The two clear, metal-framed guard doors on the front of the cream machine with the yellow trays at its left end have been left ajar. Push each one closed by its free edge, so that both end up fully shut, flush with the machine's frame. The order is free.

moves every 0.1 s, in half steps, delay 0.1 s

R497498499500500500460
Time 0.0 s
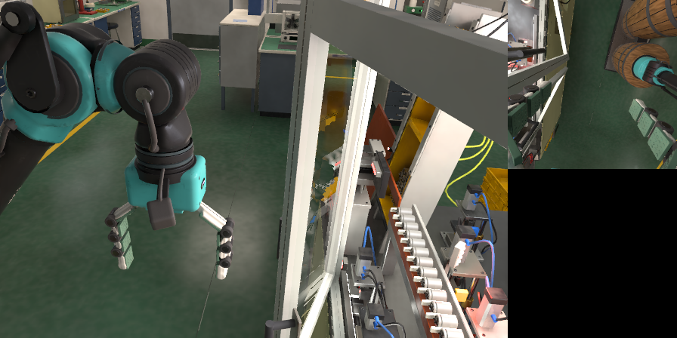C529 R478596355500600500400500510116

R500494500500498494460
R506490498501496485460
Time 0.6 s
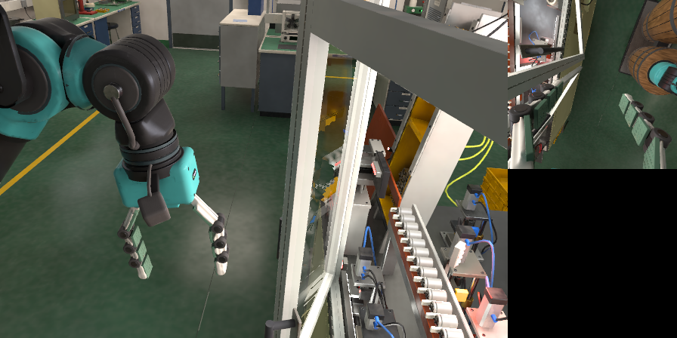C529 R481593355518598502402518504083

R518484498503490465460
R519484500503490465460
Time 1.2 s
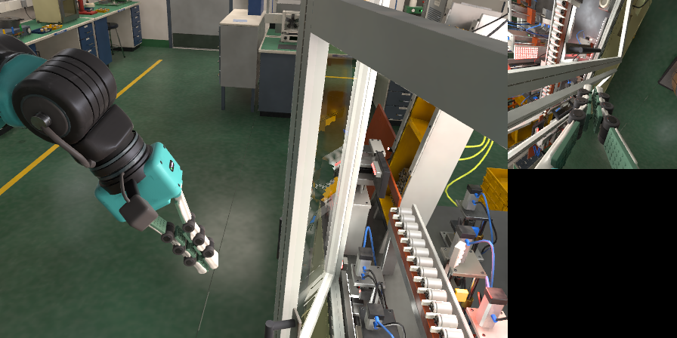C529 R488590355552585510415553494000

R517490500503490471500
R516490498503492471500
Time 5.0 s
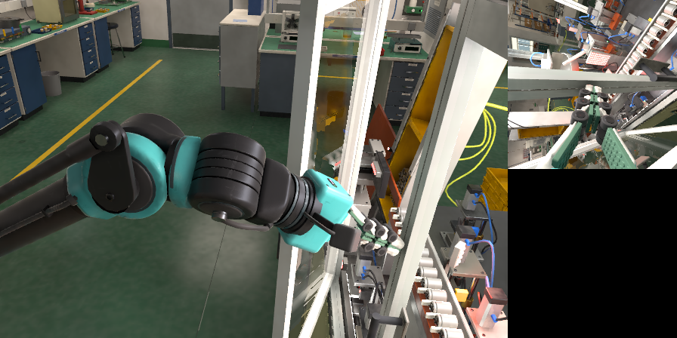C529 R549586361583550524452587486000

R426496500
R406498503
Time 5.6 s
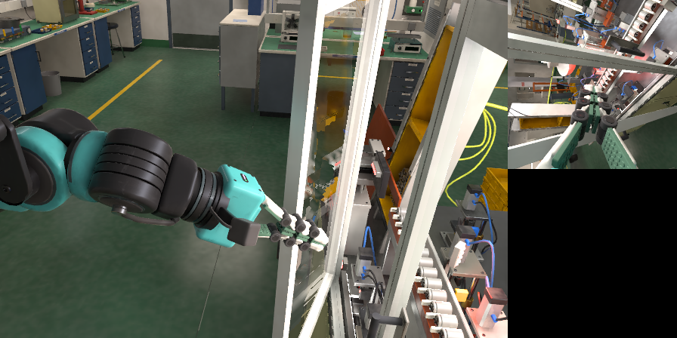C529 R524586362584549523453587487000

R399496539498518501500
R408498551500518500500
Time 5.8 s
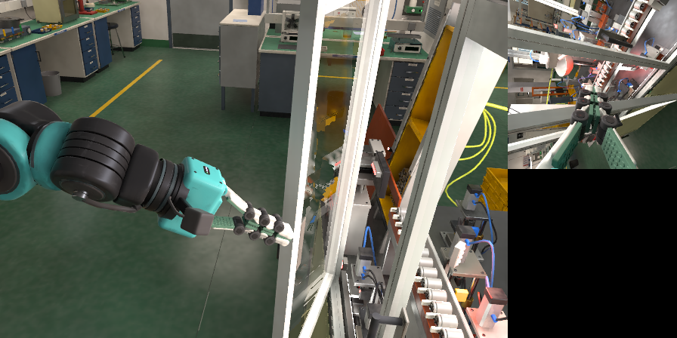C529 R510586365585550517451587490000

R430500560501518502500
R454500567501516502500
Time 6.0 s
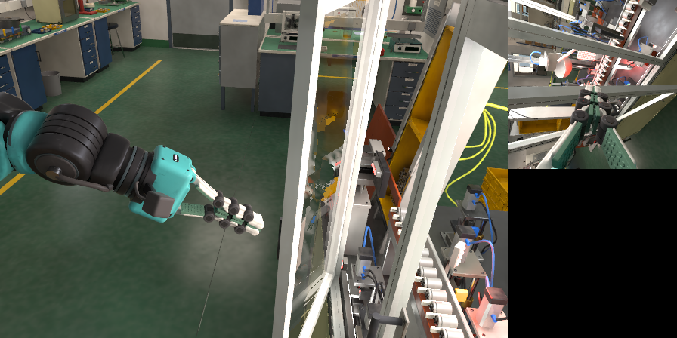C529 R500586371586550511451587493000

R491498565500514500500
R520498557502512499500
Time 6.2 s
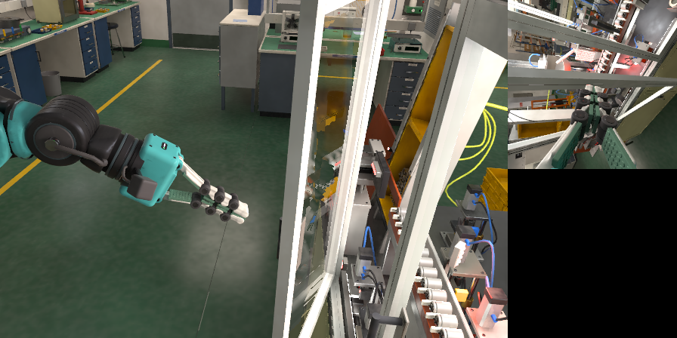C529 R496587378586550506450587496000

R542500536502510499500
R551500512500508500500
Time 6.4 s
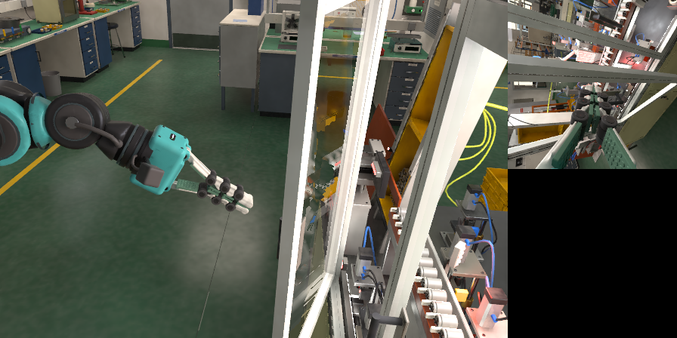C529 R500587384587550502450587499000

R549500494500506500500
R543498483502504499500
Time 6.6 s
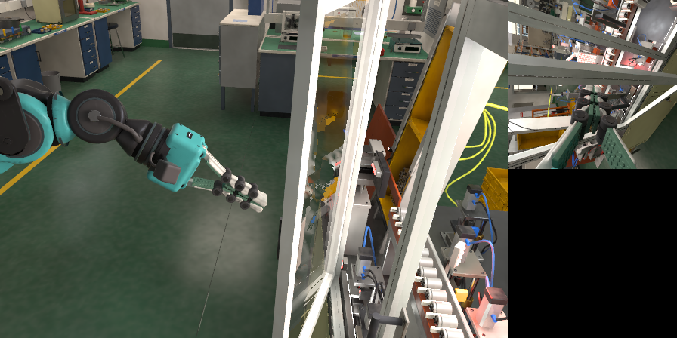C529 R506587385587550499450587500000

R541496479502504499500
R543496478
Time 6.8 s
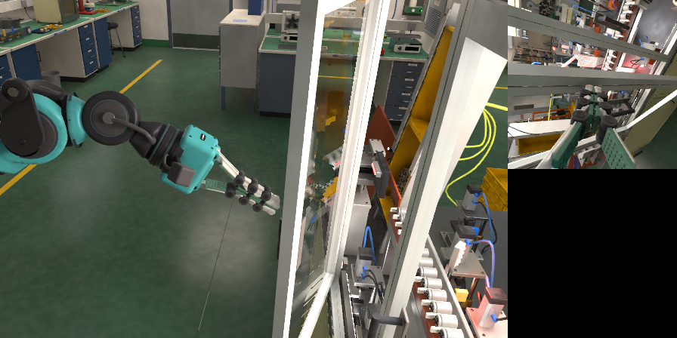C529 R510587383587550499450587501000

R550498478
R555498475
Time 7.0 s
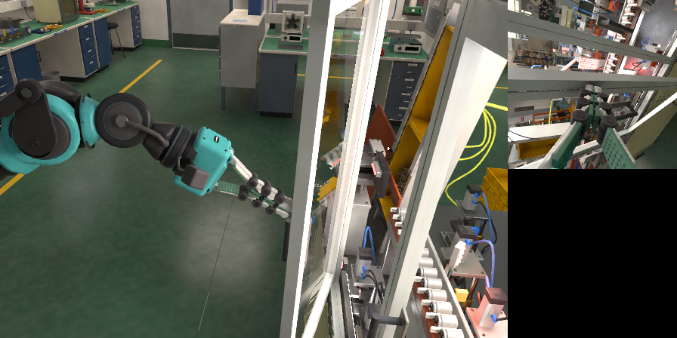C529 R515587381587550498450587502000

R557498476
R558498478
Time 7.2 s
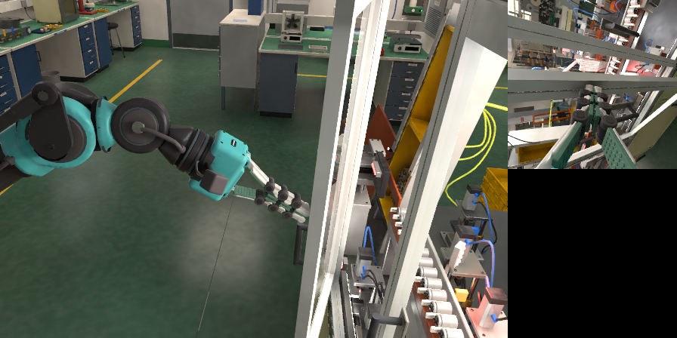C529 R522587378587550498450587502000

R557498480
R557496480
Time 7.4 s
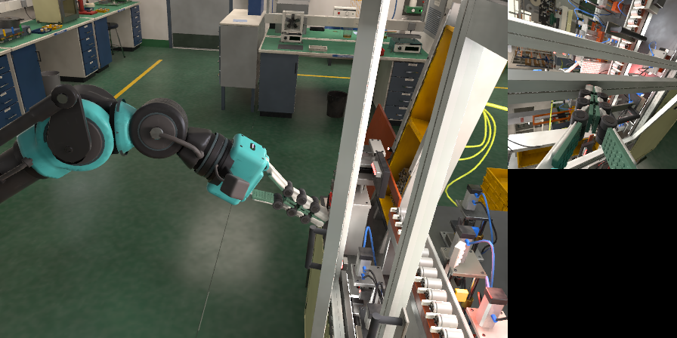C529 R528587376587550498450587502000

R557496482
R558498484
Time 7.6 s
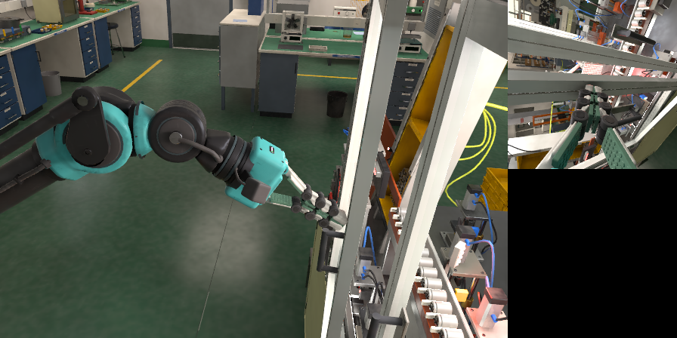C529 R535587374587550498450587502000

R553498488
R545496490
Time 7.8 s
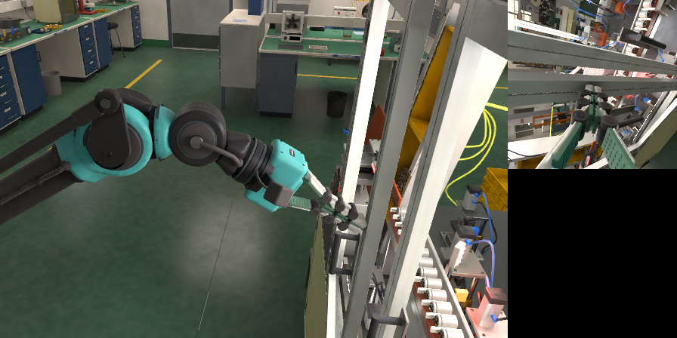C529 R541587373587550498450587501000

R535496492
R528496495
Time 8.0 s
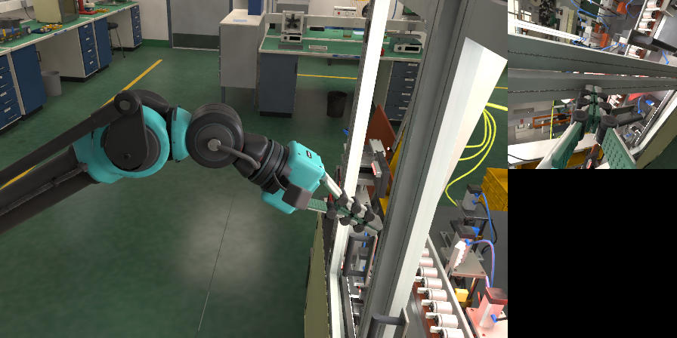C529 R546587372587550498450587502000

R522496497
R516498497
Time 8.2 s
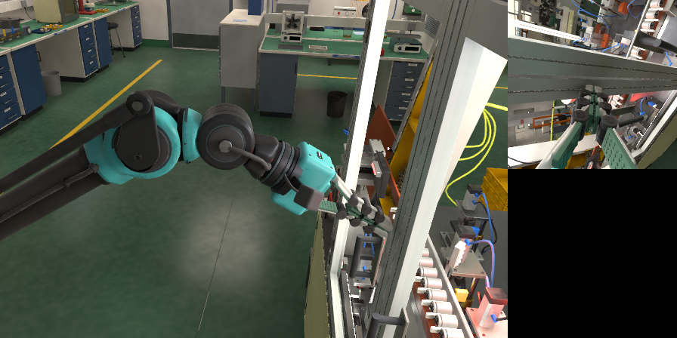C529 R549587372587550498450587502000

R509498497
hold
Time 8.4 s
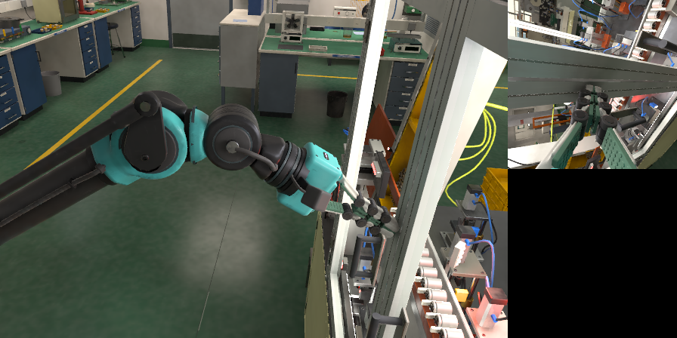C529 R551587372587550498450587502000

hold
R483496500500500500540
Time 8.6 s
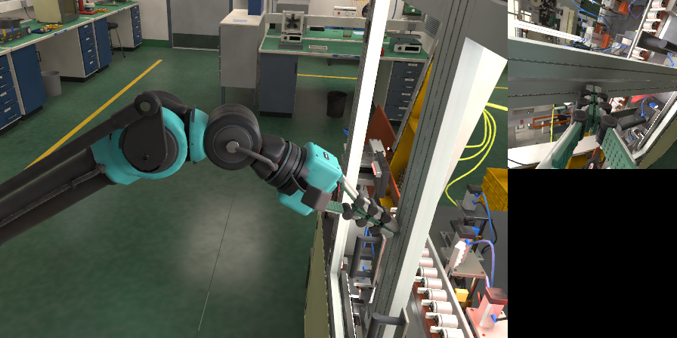C529 R551587372587550498450587502000

R461492503500500500540
R431488507500500500540
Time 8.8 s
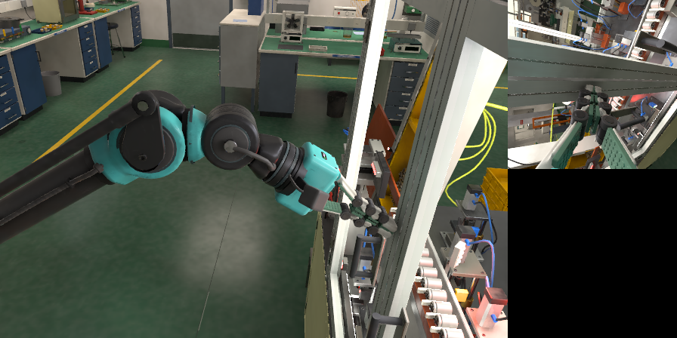C529 R549587372586550498450586502000

R408488509499500498540
R400488510500500500540
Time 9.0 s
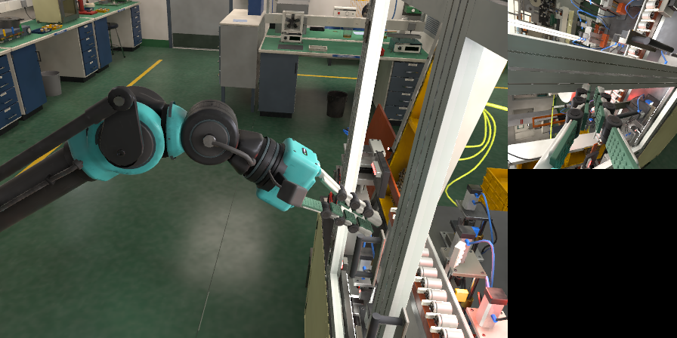C529 R541586373587550498450587501014

R397488508500500500540
R400486510500500500540
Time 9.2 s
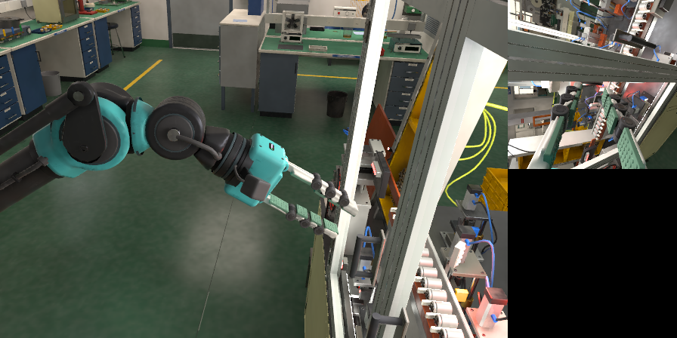C529 R530585374587550498450587501041

R398486510500500500540
R403488508501500502540
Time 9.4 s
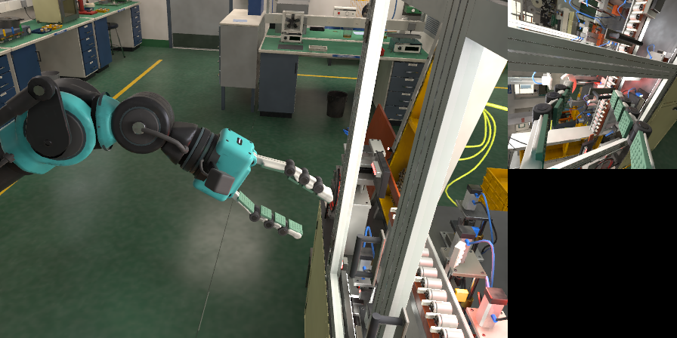C529 R520584375587549498451587501069

R412490508501500502539
R432492507
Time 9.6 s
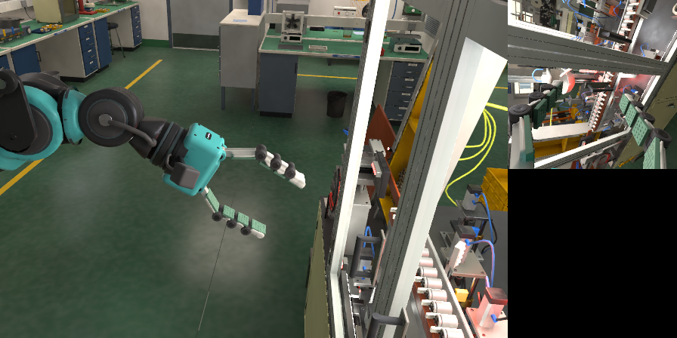C529 R510583376587550498450587502097

R455492505500500500500
R477494502
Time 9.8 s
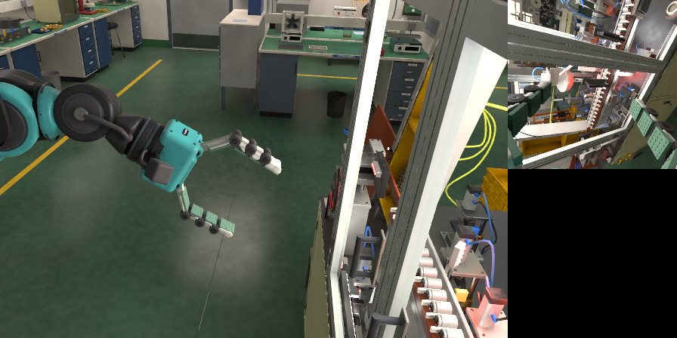C529 R503582376587550497450587502116

hold
hold
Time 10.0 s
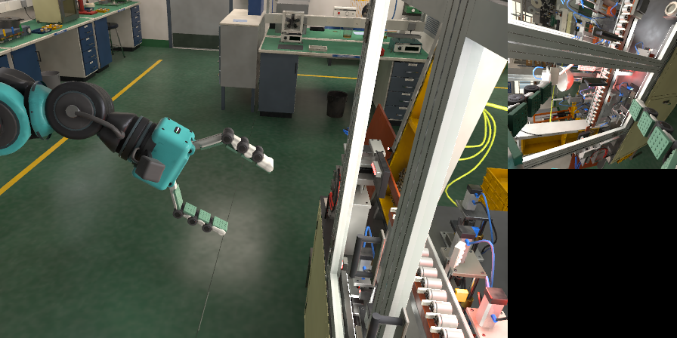C529 R501582376587550497450587501115

hold
hold
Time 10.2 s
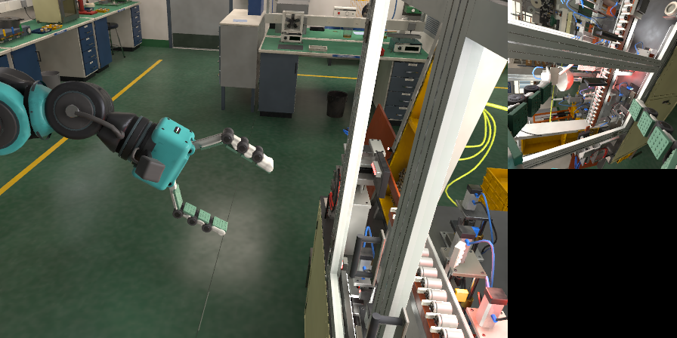C529 R501582376587550498450587501115

hold
hold
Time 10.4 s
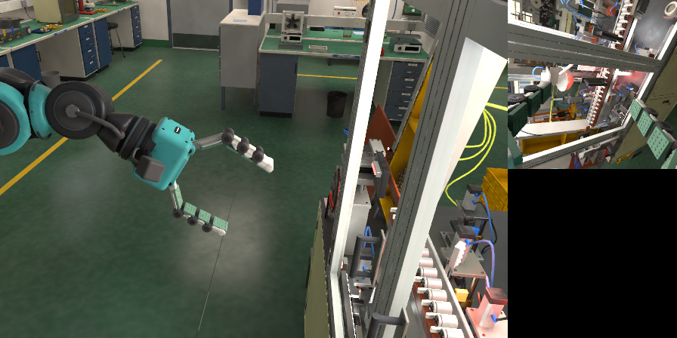C529 R501582376587550498450587501115

hold
hold
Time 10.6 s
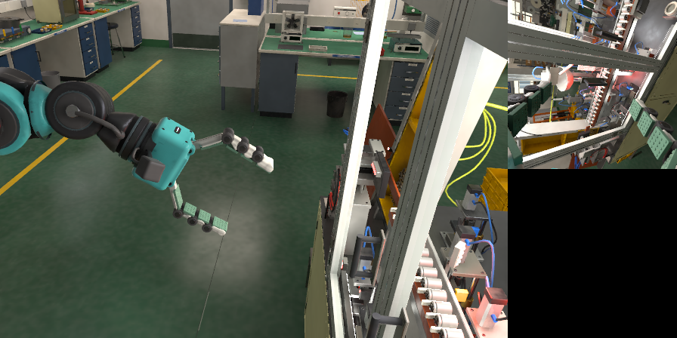C529 R501582376587550498450587501115

hold
hold
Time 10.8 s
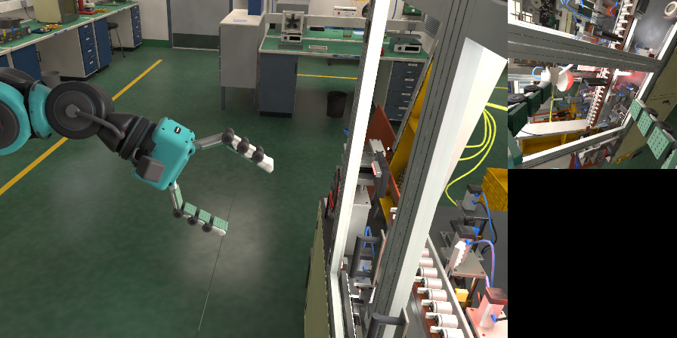C529 R501582376587550498450587501115

done
